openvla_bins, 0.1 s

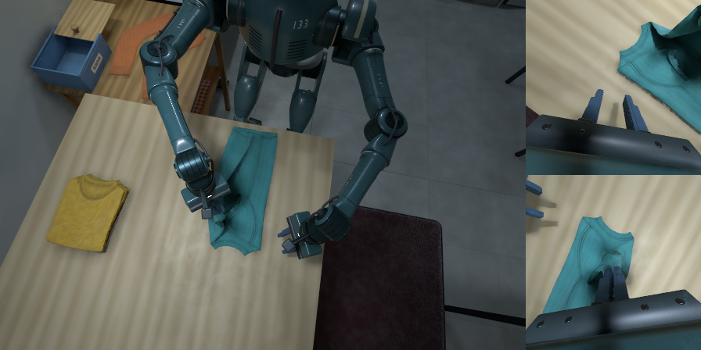R -132 96 775, 11 57 82, -87 45 -19, 4. L 62 194 789, -46 41 79, -26 -91 32, 36. Base. Camera 884, 4 -33 -94

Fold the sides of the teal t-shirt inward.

121 127 127 129 126 129 0 128 128 128 128 128 128 84 128 128 128
